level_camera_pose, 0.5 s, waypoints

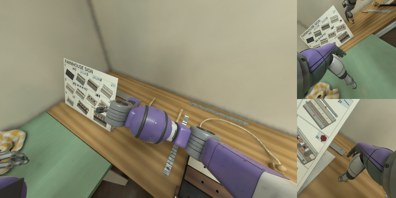R -94 440 319, -8 98 16, 31 -13 94, 51, tips 15 2 125, 15 93 126, 6 44 75, -10 40 66. L -458 392 28, 0 100 0, -50 0 -86, 96, tips 15 12 123, 21 -106 124, 4 -106 125, -13 -107 122. Base. Head 0 47. Camera 500, 0 73 69, 100 0 0
R476610330492598516531487594051t500500500i500500500m500500500r500500500 L386598257500600500450500414096t500500500i500500500m500500500r500500500 B500500500 E500500

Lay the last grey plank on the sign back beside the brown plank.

R480613360444577532549498587044t500505500i500494499 L385598257
